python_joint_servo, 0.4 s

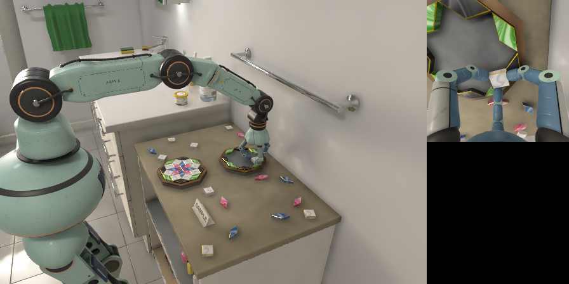R joints 3 77 43 1 56 44, 675 -33 25, 0 1 -100, 68 -74 -1, 33, tips 0 -25 132, 21 12 133, -20 12 132. Torso joints 319. Base. Camera 73 -918 732, 37 78 -51, 90 -43 -1
arm.servo_j([0.050, 1.340, 0.749, 0.011, 0.981, 0.770])
arm.gripper.move(0.033)
arm.move_thumb(0.000, -0.025, 0.132)
arm.move_index(0.021, 0.012, 0.133)
arm.move_middle(-0.020, 0.012, 0.132)
torso.move(0.319)
base.move(0.000, 0.000, 0.000)

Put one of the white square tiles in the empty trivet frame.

arm.servo_j([0.050, 1.342, 0.743, 0.010, 0.985, 0.771])
arm.move_thumb(0.000, -0.027, 0.132)
arm.move_index(0.022, 0.013, 0.133)
arm.move_middle(-0.021, 0.012, 0.132)
